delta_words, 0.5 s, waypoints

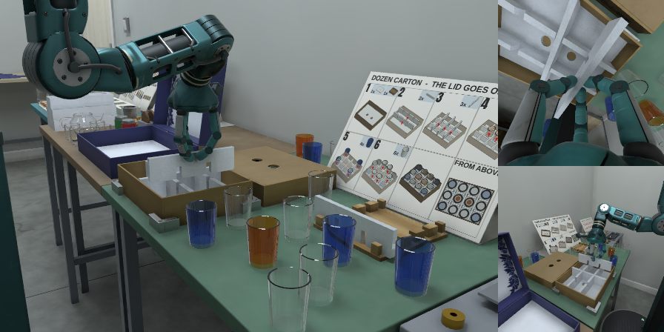R -113 242 918, -3 100 3, 55 4 -84, 10, tips 0 -16 152, 11 6 151, -11 6 151. Base. Camera 363, 0 28 96, 100 0 0

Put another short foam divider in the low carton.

R right 3 up 1 near 4 tipaway 0 close 10t500510495i500494499m502493498 B500500500
